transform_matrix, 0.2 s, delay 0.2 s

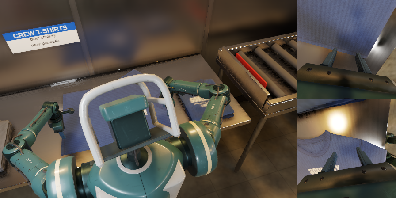R 518 -297 903, 0 0 -100, -100 1 0, 61. L 567 303 890, 0 0 -100, -100 1 0, 58. Base. Camera -301 43 1925, 66 -19 -72, -31 -95 -4
right matrix: -0.012 -1.000 -0.002 0.518 -1.000 0.012 0.003 -0.297 -0.003 0.002 -1.000 0.903; gripper: 0.061
left matrix: -0.013 -1.000 0.000 0.567 -1.000 0.013 0.001 0.303 -0.001 0.000 -1.000 0.890; gripper: 0.058
base: 0.000 0.000 0.000

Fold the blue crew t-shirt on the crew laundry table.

right matrix: -0.075 -0.997 -0.001 0.522 -0.997 0.075 0.000 -0.306 0.000 0.000 -1.000 0.850; gripper: 0.054
left matrix: -0.078 -0.997 -0.003 0.573 -0.997 0.078 0.000 0.306 0.000 0.003 -1.000 0.850; gripper: 0.062
